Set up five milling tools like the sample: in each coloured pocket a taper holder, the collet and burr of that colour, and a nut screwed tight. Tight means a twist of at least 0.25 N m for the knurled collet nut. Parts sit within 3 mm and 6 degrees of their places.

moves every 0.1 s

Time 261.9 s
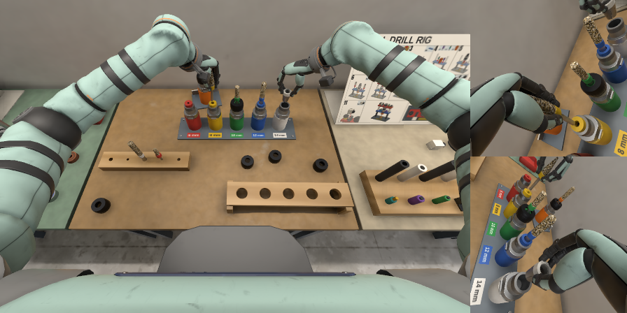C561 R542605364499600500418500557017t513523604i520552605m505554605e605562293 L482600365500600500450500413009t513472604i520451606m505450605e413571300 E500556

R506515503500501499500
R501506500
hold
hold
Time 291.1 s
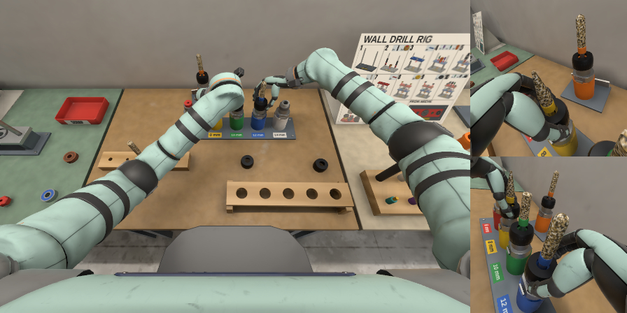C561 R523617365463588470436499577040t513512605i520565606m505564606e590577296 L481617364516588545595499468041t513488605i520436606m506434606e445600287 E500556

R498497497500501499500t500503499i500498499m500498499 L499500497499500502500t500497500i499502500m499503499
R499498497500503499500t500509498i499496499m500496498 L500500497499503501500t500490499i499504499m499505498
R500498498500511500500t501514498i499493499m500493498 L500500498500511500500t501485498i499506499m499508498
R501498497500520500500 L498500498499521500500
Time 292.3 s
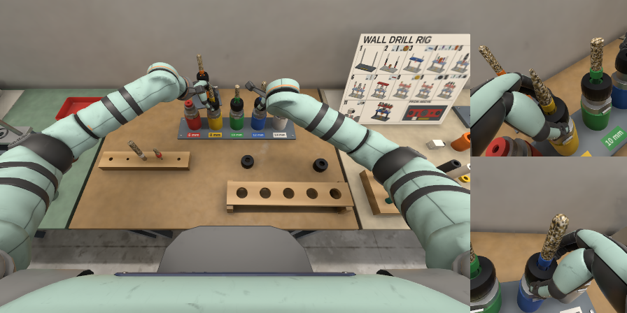C561 R523617364464588531566501575038t511513604i520563605m505563605e584592290 L482618365545589489479499402037t515486604i520437606m505435605e406579292 E500556

R496498498500541499500e428531492 L498498504500542499500
R497498498499533499500i500494499m500494498e435522490 L499498503500534499500t496487498m500508499
R498499498499520498500t502507499i500497499m500497499 L499498502500521499500t498493499i500503499m500503499
Rt499500500i500501500m500501500 L499498501t500499500i500499500m500499500
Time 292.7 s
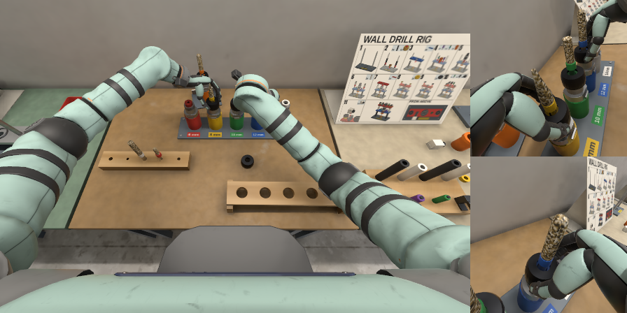C561 R523617364482588543593501536038t511512604i520563605m505563605e560601287 L481617365535588469434500425038t515488605i520438606m505436606e415577298 E500556

R500498499500494499500t500499500 L498498500500494500500t500501500i500498500m500498500
R501498500500483500500t500498500i500501500m500501500 L498498499500482500500i500498500m500498500
R501499500500471500500t501498500i500502500m500502500 L498499498500470500500t499501500i500498500m500497500
R502499500500461500500t500497500i500503500m500503500 L499499495500460500500t500502500i500497500m500496500e479505486
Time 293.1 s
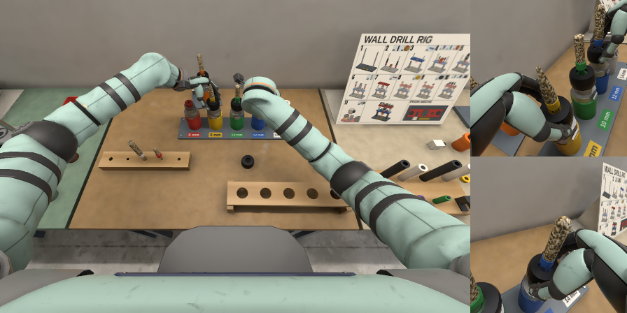C561 R523617364473588539582500557043t510510604i520565605m505566605e571600287 L481618365541589479456499410043t515490605i520435606m505434605e408576295 E500556

R503499501500455500500t501495500i500507500m500507500 L501499493500455500500t499505500i500493500m500494500e493520484
R503499501499452500500t502497500m501506500 L502498495500451500500t498504500e509528488
R503499501499450501500i500504500m501504500 L502498496501448500500t498502500
R503499503499449501500 L502498497501447500500
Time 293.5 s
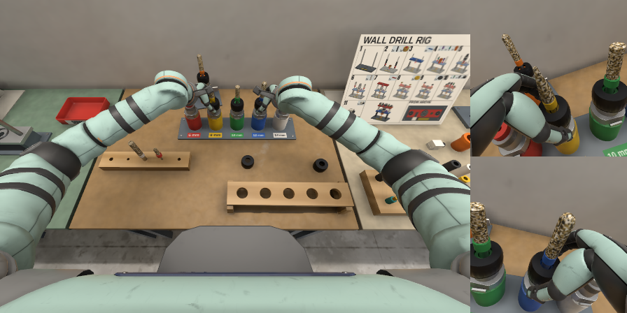C561 R523618364456589511524500597053t512506604i520572605m505572605e594588289 L481618364545588512527499404053t514494605i520429606m505428605e409587290 E500556

R502497504499449501500t501506500i500495500m500495500 L502498498501447501500t499495500i499504500m500505500
R502496505499450501500 L502499498501447502500
R501495505500456502500t500506500i500495500m500495500 L502499497500452502500i500504500m500505500e576526493
R499495502501465502500t500505500i500495500m500495500 L502499496499463501500t500496500i500505500m500505500
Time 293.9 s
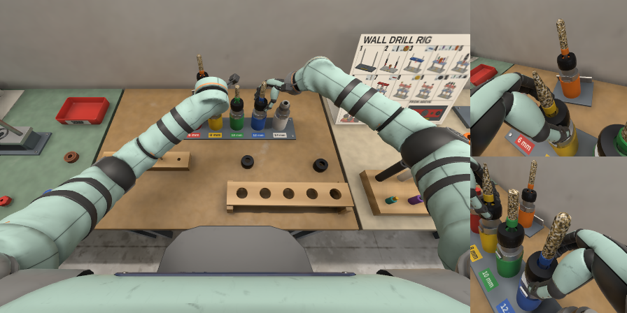C561 R523618365460589477453501588043t513511604i520567605m505567605e594577294 L481617365525588541586499450045t513490605i520432606m505433605e436599288 E500556

R497497500501477502500t500499500i500495500m500495500 L502501496499476502500t500501500i500505500m500505500
R497497499500491501500t500499500i500499500m500495500 Lt500501500i500505500m500505500
R498498498500500500500t500502500m500499500 L499500497499499501500i500506500m500500499
Rt500510499i500498499m500498499 L499500497499502501500t500496500i500502500m500503499
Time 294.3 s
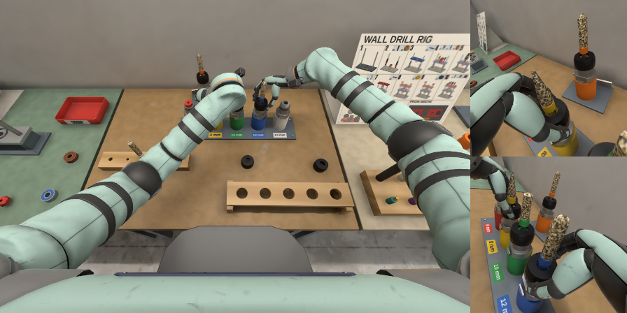C561 R523617365463588471437500577042t513510604i520565605m505564606e590577296 L481617364515588545595500468042t513490605i520437606m505435606e447601286 E500556

R500498498500507500500t500515498i499494499m500496498 L500499498500507501500t500490499i499504499m500505498
R501498498500516499500t501515498m500495498 L499499499500516500500t501485498i499506499m500507499
R501499497500527499500t501515498i499493499m500493498 L498499500499528500500i499507498m500507498
R501499496500539500500e519502487 L497499501499541500500t500486498i499509498m500509498e437483507
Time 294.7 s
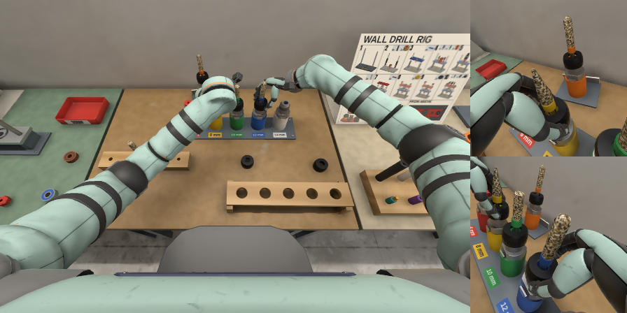C561 R523618365458589480457500590039t513513604i520565605m506564605e596577294 L481617365525588540584500446038t513487605i520437605m505435605e436600287 E500556

R500499495500546500500e509511488 L497499501500549499500t500487498
R499499495500548500500 L497500501499552499500
R499499495500550500500 L498500502499552500500
R499499496501550500500 L498500502499552500500
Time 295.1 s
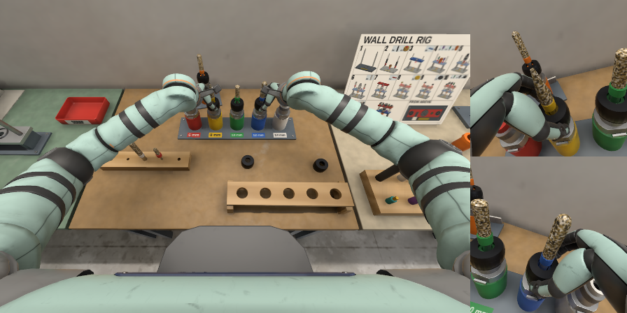C561 R523618364455589512528501596039t512514604i520565605m506565605e595584290 L481618365545589510523500403038t514487605i520437605m506436605e410588289 E500556

R498499497501550500500 L499499502499552499500
R497498497501550500500 L499499503499551499500
R497498497501545499500t503515498e426533492 L499498504500545499500
R498498498500535498500e430526488 L500498503501536498500t498487498i499508499
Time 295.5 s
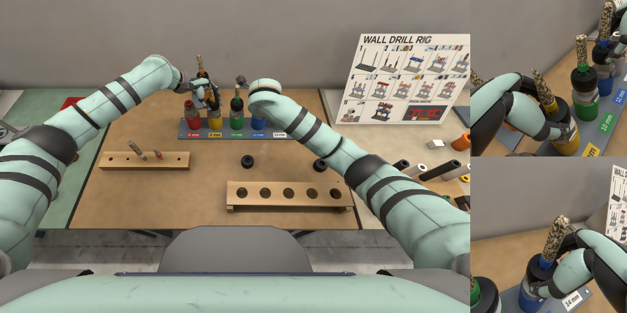C561 R523617365471588538581501559039t511513604i520564605m505564605e570599288 L481618365541589479457498410038t515487605i520437605m506436605e410578295 E500556

R498500497499523498500 L500498501500524498500
R499500497499511499500t505516498 L500498500500511499500t496485497m499507499
R499499498
hold
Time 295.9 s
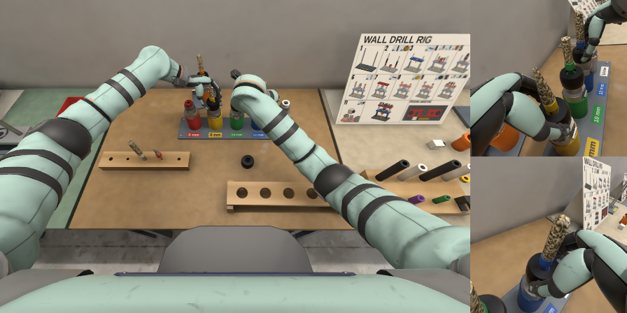C561 R523617364484588544594500534038t512513605i520564605m506564605e558602286 L481617365535588469433500426038t515488605i520438605m505437605e415577298 E500556

hold
L500499499
hold
hold
